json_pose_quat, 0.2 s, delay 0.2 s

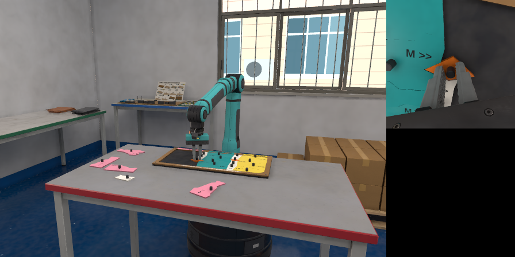R 532 -74 27, 0 0 -100, 39 -92 0, 17. Base. Camera 1852 340 477, -93 -31 -21, -31 95 0
{"arm": {"position": [0.532, -0.074, 0.027], "rotation": [0.001, -0.980, -0.201, 0.000], "gripper": 0.017}, "base": [0.000, 0.000, 0.000]}

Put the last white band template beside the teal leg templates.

{"arm": {"position": [0.533, -0.075, 0.042], "rotation": [0.002, -0.980, -0.201, 0.000], "gripper": 0.028}}
